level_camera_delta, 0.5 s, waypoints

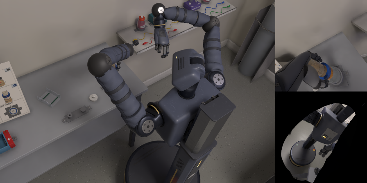R 214 1001 1073, 0 100 0, 26 0 -96, 44, tips 15 18 125, 23 76 125, 6 76 125, -10 40 66, -21 39 60. L -56 1103 1046, 0 100 0, 79 0 -62, 64, tips 15 -7 124, 21 -87 125, 4 -86 125, -13 -87 121, -27 -89 109. Base. Camera 2063, 6 78 62, 100 -8 0

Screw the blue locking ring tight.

R500500501500500500499t500501499i500500500m500500500r500500500l500500499 L498502502500387499501t500500500i500500500m500499500r500500500l500501500 B500500500
